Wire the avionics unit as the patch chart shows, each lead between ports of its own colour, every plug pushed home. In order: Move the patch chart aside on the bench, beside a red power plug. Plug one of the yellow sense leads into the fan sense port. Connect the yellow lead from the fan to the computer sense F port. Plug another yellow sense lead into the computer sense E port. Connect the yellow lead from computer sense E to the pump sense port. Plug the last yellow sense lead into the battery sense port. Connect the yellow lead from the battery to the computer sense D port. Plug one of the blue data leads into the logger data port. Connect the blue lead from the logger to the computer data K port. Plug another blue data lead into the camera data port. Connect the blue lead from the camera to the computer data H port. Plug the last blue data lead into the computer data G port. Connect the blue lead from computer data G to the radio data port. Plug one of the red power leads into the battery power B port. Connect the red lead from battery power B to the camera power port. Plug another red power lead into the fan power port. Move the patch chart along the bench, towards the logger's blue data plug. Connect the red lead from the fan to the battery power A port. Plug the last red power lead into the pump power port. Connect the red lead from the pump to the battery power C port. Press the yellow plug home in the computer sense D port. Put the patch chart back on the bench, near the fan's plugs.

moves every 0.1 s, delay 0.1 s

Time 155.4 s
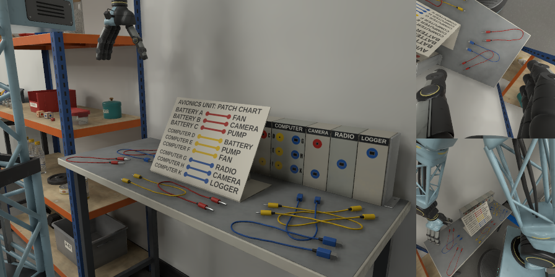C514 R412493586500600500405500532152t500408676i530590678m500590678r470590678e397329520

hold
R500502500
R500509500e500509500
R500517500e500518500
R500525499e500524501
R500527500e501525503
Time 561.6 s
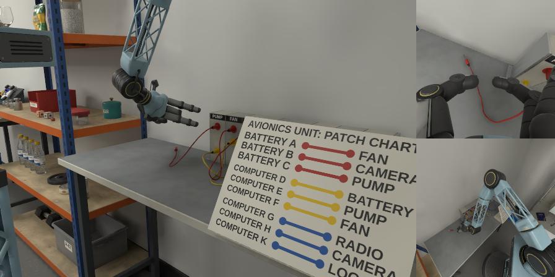C514 R458560577539560570591486462024t500475658i530624657m500522660r470625657e468412497

R504536540497479499500
R505536539498480499500
R504534536498482500500
R504531531498484500500
R503527521498486499500
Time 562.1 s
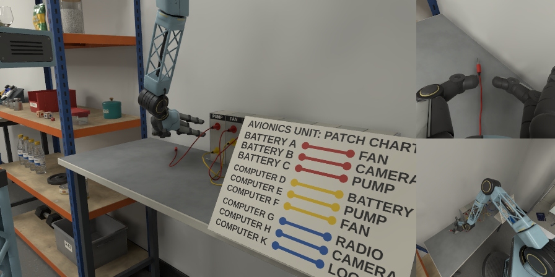C514 R459578598515562577598483495024t500475658i530624657m500522660r470625657e471428501

R503523511499489499500
R502514504
hold
hold
R500500499
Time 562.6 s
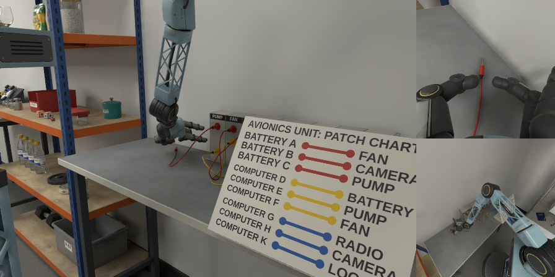C514 R459586602506563577598482507024t500475658i530624657m500522660r470625657e474438500

R500502501
R499506512
R497512523
R497519523
R499524514
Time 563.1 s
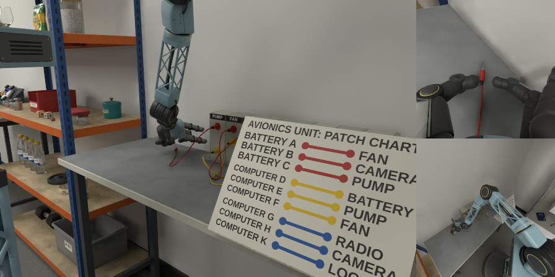C514 R459589608506563577598482507024t500475658i530624657m500522660r470625657e473442502

R500521506500500500500
R500516502
R500508500
R499504499
hold
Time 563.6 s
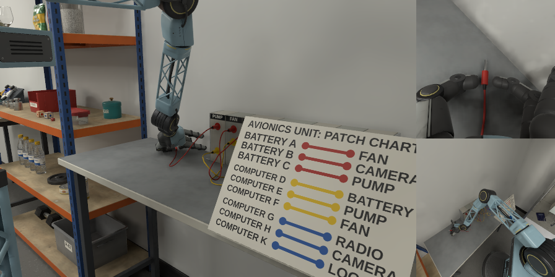C514 R459597611505563577598483508023t500476657i530624657m500522660r470625657e472451505

hold
R500502499t500499501
R501502498t500502501m500498500
Rt500505501m500495500
R501502498m500495500
Rt500505500m500495500
Rt500504500m500495500
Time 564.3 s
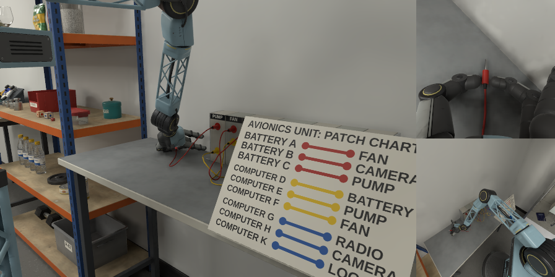C514 R458597610505563577598483507015t500479658i530624657m500518660r470625657e472451505

Rt500504500m500495500
Rt500504500m500495500
Rt500504500m500495500
Rt500501500m500499500
Rt500507495i500498501m500488492r500498502
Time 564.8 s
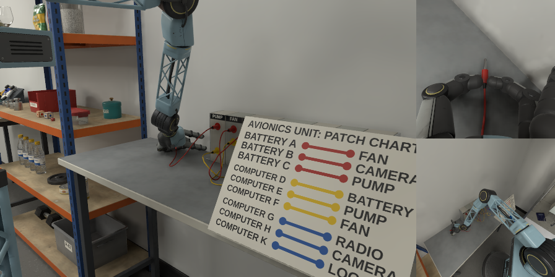C514 R459597610505563577598483507006t500483659i530624657m500513661r470625657e472451505

Rt500514490i500495504m500477483r500494505
Rt500520486i500493506m500468475r500491508
Ri500492506r500492506
R500499499t500521486i500492506m500467475r500492506
R500496499i500492506r500492506
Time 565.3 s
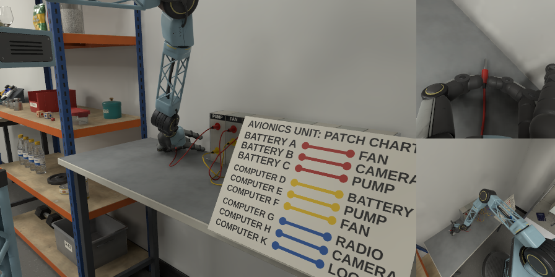C514 R459597610505563577598483507006t500483659i530615665m500512660r470615665e472451505

R500491499t500520486i500492505m500469477r500492505
R500487497t500517488i500492505m500473481r500492505
R501484494t500514491i500492505m500478485r500492505
R501483493t500511493i500492505m500483489r500492505
R500488495i500491504r500493504
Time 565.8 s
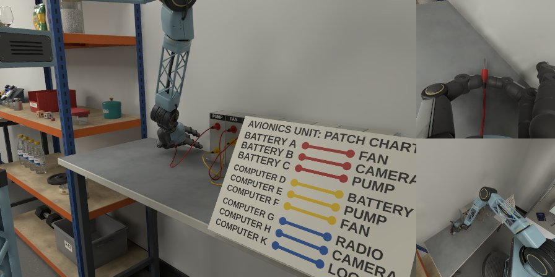C514 R459591609506563577598482507006t500483659i530604672m500512661r470604672e472446504

Ri500495502r500497501
Ri500497501
Ri500497501r500499500
R499499498r500497501
R493495488
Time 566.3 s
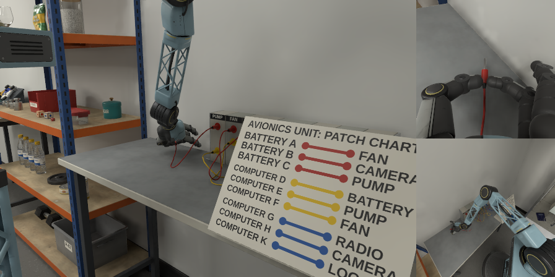C514 R459589608506563577598482507006t500483659i530595676m500512661r470598675e473443503

R487489476r500497501
R483484463
R484480456t500513492m500480487
R491479451t500515490m500477484
R501477450t500517489m500474481
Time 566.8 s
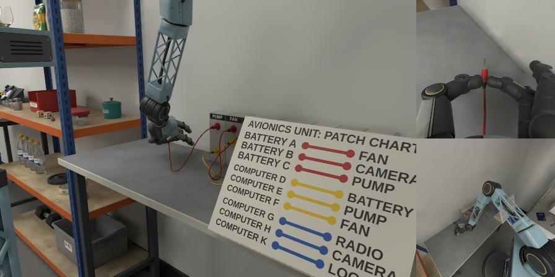C514 R452582592506563577598482507006t500483659i530594676m500512661r470595676e474434498

R513477450t500519487m500471478
R521478452t500521486m500469476
R527479454t500522485m500467474
R530479455
R531480455
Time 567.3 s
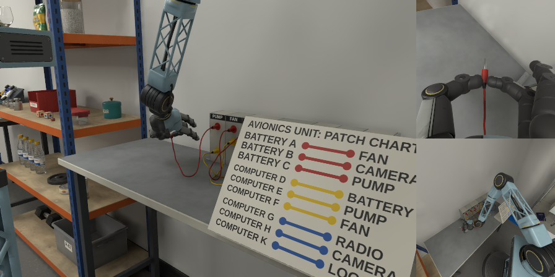C514 R460571567506563577598482507005t500483659i530594676m500512661r470595676e481421478

R533480456
R534480458
R535480459
R535480459500502501500
R535481459500505502500e497481451
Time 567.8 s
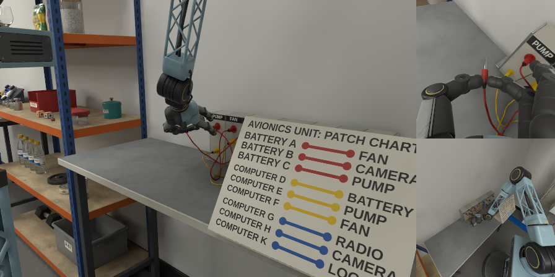C514 R478560545506563577598482507005t500483659i530594676m500512661r470594676e485411449

R535481460500511503500m500468476e494480460
R533482462500516504500t500518488i500498501m500472481r500498501
R533483462501519505500t500516490m500476484
R534483462501520505500t500518489i500499500m500473481r500499500
R534483462501520505500t500520487i500501500m500470478r500501500
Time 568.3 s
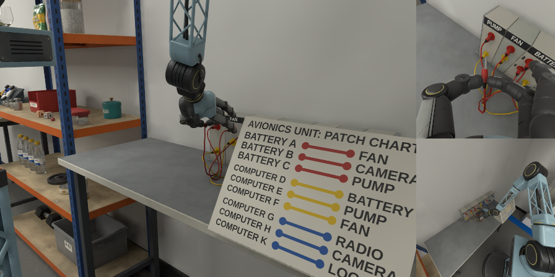C514 R495551524520564574598489483005t500483659i530593677m500512661r470593677e482401429

R534483462502519505500t500522485m500467475
R535485462502519504500t500522484m500466473
R536487463502519504500
R534497474502519504500
R533509487502519504500
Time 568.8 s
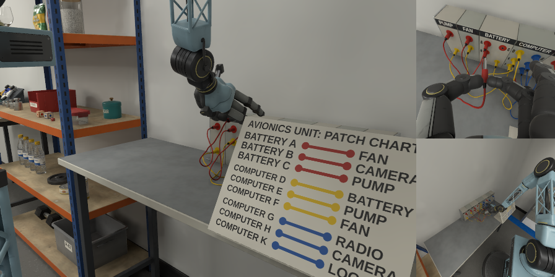C514 R514543504539564566587498450005t500484659i530594677m500512662r470594677e476392416

R532522507502517503500
R530530523502514502500
R526531531501508501500
R524526530
R520520524
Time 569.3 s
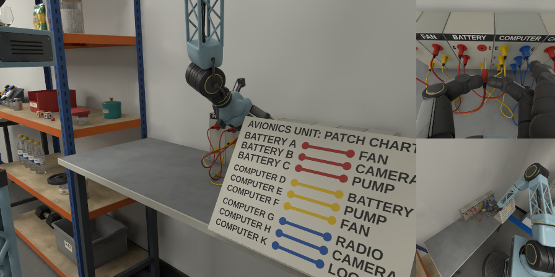C514 R530555511550564558573505432005t500484659i530594677m500512662r470594677e483403425

R515516519
R508510512
hold
R500499500t500520486i500499500m500470477r500499500
Rt500516489i500495502m500474482r500496501
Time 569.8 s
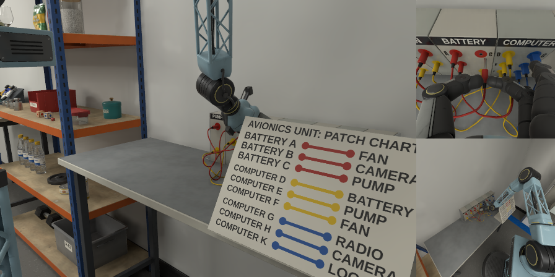C514 R535561517550564558573504432005t500484659i530594677m500512662r470594677e487411432

Rt500513491i500495502m500479486r500495502
Rt500512493i500497501m500481489r500498501
Ri500501499r500501500
R499501503i500503498r500503499
R498503509
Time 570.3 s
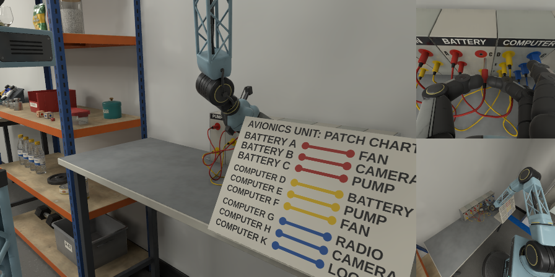C514 R535561518550564558573504432005t500484659i530590678m500512662r470591678e486410432

R498503511i500503499r500502499
R500502509
R502500504
R503500503
R503499503
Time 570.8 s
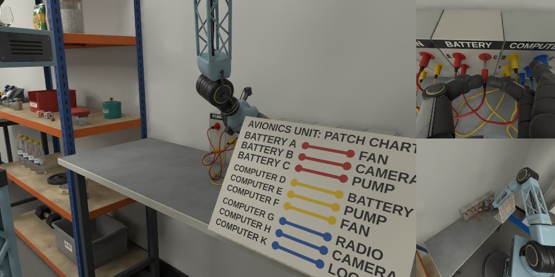C514 R535562521550564558573504432005t500484659i530594676m500512662r470593677e487411435

R503500504
R503499504
R502500502
hold
hold
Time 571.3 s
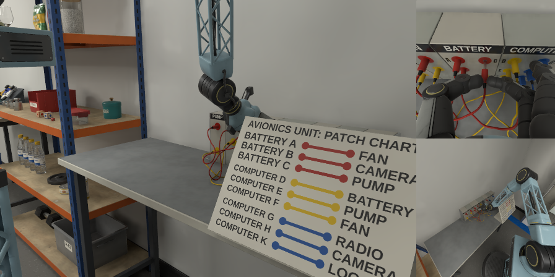C514 R537562523550564558573504432005t500484659i530594676m500512662r470593677e487412436

hold
R500500500505501495500
R499500501510501490500e508525486
R499500500513501488500t500513492i500501500m500480487r500501499
R501499501514501487500t500515490m500477484
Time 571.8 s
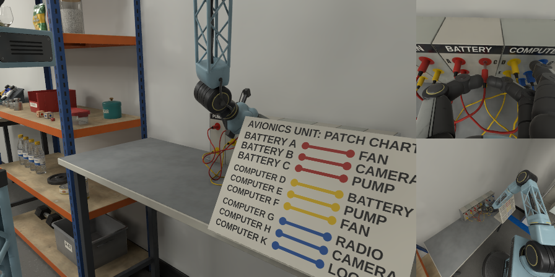C514 R537562523556555562573503432005t500484659i530594676m500512662r470593677e488416434

R501499503515501487500t500517488m500474481
R502500504515501487500t500519487m500471478
R504500505515501487500t500521486m500468476
R505500506513500487500t500522484m500466473
R506500507509500491500
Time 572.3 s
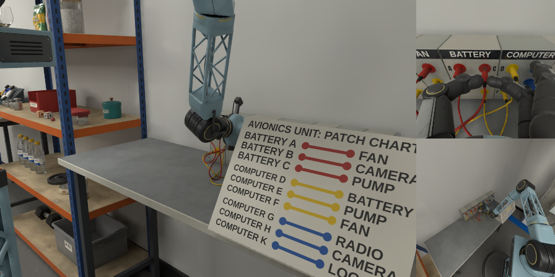C514 R538561525566526571572504431005t500484659i530595676m500512662r470594676e493437424

R507499507t500523484m500465473
R509499510
R511499512
R511500513
R509499511
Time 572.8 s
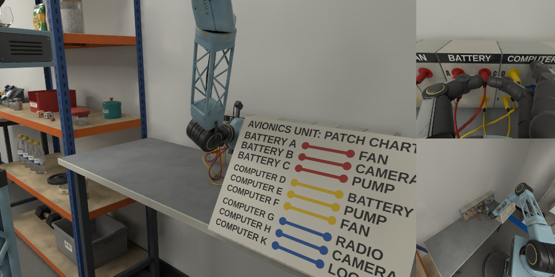C514 R540561527567518572573504431005t500484659i530595676m500512662r470594676e494445424

R508499510
hold
hold
R505499505
R501499501m500465474
Rt500516488i500507496m500474481r500508496
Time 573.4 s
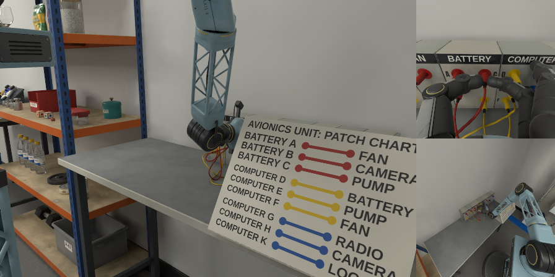C514 R540561527567519572573504431005t500484659i530595676m500512662r470594676e494445424

Rt500503496i500517491m500493493r500520489
Rt500494500i500521487m500507498r500524486
R500500502t500492500i500518488m500509499r500520487
Rt500492500i500513490m500510500r500512490
Rt500496499i500509493m500505500
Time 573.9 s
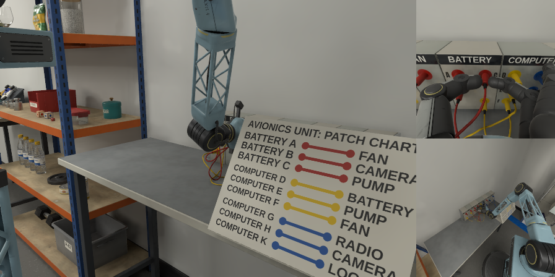C514 R540561528567518572573504431013t500480658i530616664m500517659r470619662e494445425

Rm500501500r500504496
R499500499
R493498493
R487496487499500501500t500500501i500502498
R484493485496500504500
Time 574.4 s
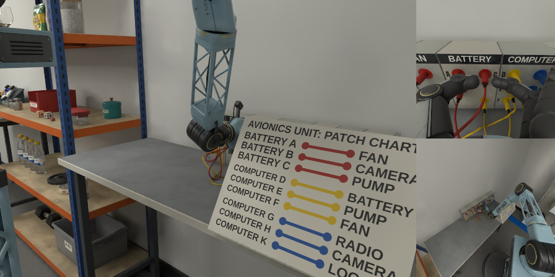C514 R540561527567518572573504431022t500476657i530623659m500521660r470621660e494445424

R486490488492500508500
R487488492489499510500r500505495
R488487493488499511500r500506494
R488487492487499511500r500507494
R489488492488499511500
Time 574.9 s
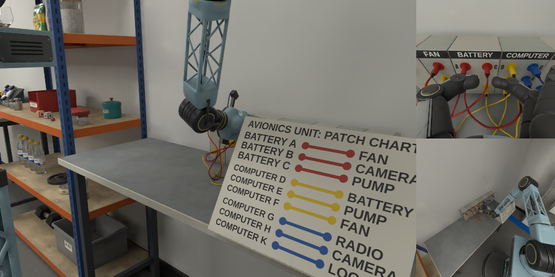C514 R532556521563536569573504432022t500476658i530623659m500521660r470621661e491426423

R492492495492500507500r500505496
Rr500501499
R500500501499500501500
hold
R500499500
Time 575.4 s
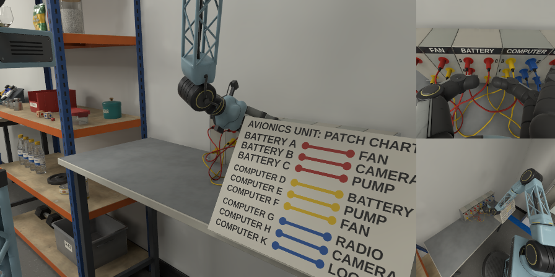C514 R529553518558550564573504431021t500476658i530623659m500521660r470625656e487413427

hold
hold
R494492496497500502500t500496500m500504500
R489484490494500504500t500493500m500507500
R498477481491500507500
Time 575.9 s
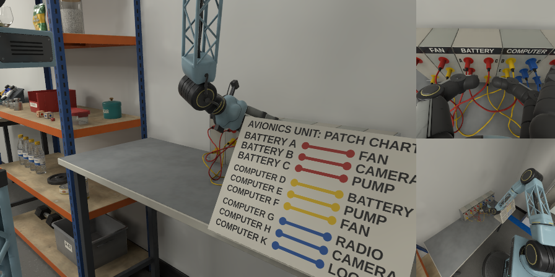C514 R528553518557551564573504431023t500476658i530623659m500522660r470625657e486411427

R514475474488501509500
R526475469487501510500
R528476470487501511500
R527479472488501510500
R524481476489501509500
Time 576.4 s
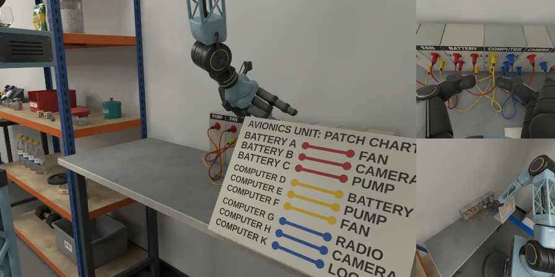C514 R534541505549570552571502430035t500470658i530623659m500528660r470625657e475388426

R520486481491500507500
R516489486493500505500
R509494491495500503500
hold
hold
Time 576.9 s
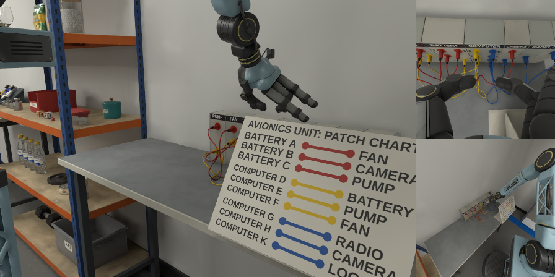C514 R543535495541582541571500430035t500470658i530623659m500528660r470625657e470380425

hold
R499503505502500492500t500504500i500502498m500499500
R497507510504499485500t500506500m500495500
R496515514505498481500t500506500
R496521513504498480500m500495500
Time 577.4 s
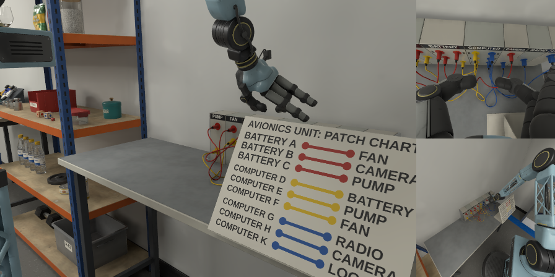C514 R543536497548577543571495430031t500472658i530622659m500527660r470625657e470381429

R497526512504497480500t500500499m500497499r500499501
R497526513505497480500t500507496i500499500m500487494r500495504
R498527512505496480500t500501500i500503497m500499500r500499500
R499527511505496480500t500503499i500503498m500494498r500499501
R502528510505495480500t500498502i500505496m500505503r500503497
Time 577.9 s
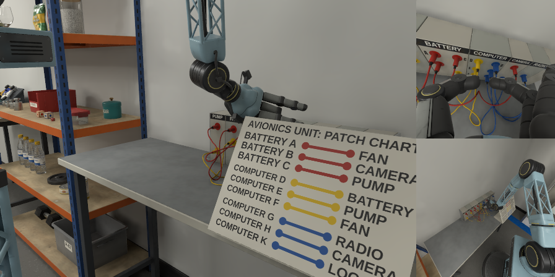C514 R542547504567553551570475433014t500479656i530619662m500516657r470622659e481399439

R504528510505494480500i500504496
R507526509505493481500t500498501r500501499
R507523509505493483500
R504514506503496489500
R501506502
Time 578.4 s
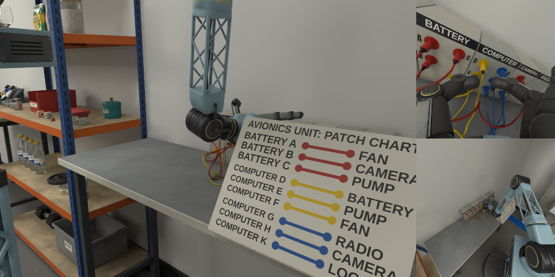C514 R545560509574526562566457438021t500477658i530624657m500521660r470625657e491428442

hold
hold
R505500505
R509500509
R509500511
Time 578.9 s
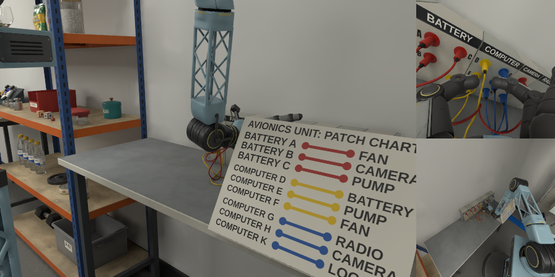C514 R546561510574522563565456439021t500477658i530624657m500521660r470625657e492432442

R506500508
R503499504
hold
hold
R500500500t500503500m500499500
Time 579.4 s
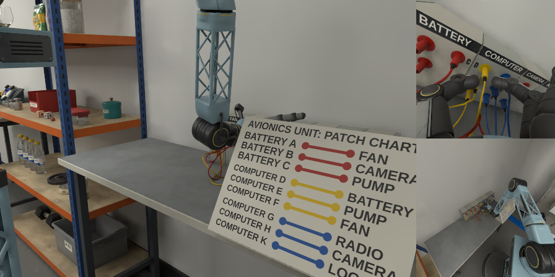C514 R549561514574522563565456439021t500477658i530624657m500521660r470625657e492433444

Rt500506500m500496500
Rt500506500
Rm500496500
Rt500503500m500496500
Rt500503500m500496500
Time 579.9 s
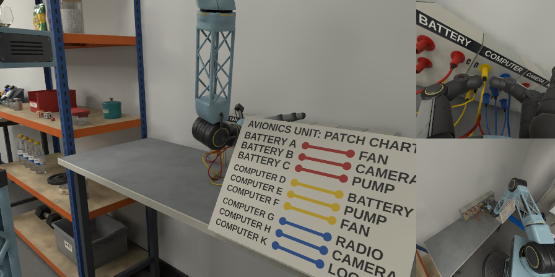C514 R549561514574522563565456439011t500482658i530624657m500517660r470625657e492433444

Rt500503500m500496501
Rt500504500m500496501
Rt500504500m500495500
Rt500504500m500494500
Rt500504500m500494500
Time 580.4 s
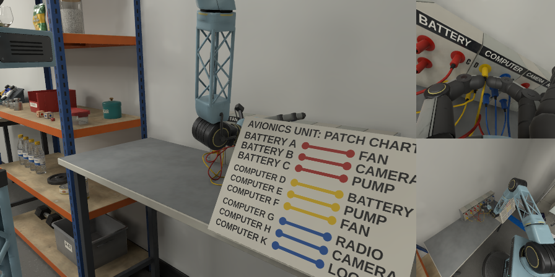C514 R549561514574522563565456439002t500486658i530624657m500511660r470625657e492433444

R501500501t500502500m500499500
R502500502t500508495i500497503m500487492r500497503
R503500504t500516489i500493506m500475482r500493506
R504499505t500521484i500493506m500467473r500493506
R505499506i500492506r500492506
R507499508i500492506r500492506
